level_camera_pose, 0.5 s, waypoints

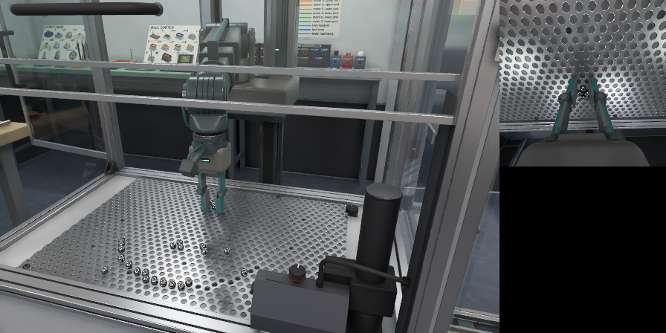R -78 362 646, 0 100 0, -96 0 28, 19. Camera 382, 0 39 92, 100 0 0
R480591412500600500404500528019

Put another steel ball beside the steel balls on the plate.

R485583399500600500402500518019
